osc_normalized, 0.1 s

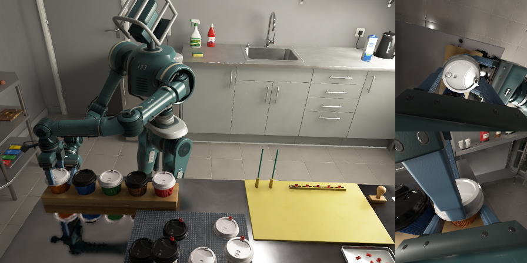R 582 140 67, 62 69 -38, 74 -67 0, 68. L 588 145 115, 1 -1 -100, -67 -74 0, 82. Base. Camera 808 1206 898, -57 -64 -52, -75 66 3

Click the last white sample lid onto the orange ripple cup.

[-0.002, 0.002, -0.001, 0.000, 0.000, 0.000, -0.40, 0.001, -0.002, 0.032, 0.000, 0.000, 0.000, -0.34, 0.000, 0.000, 0.000]
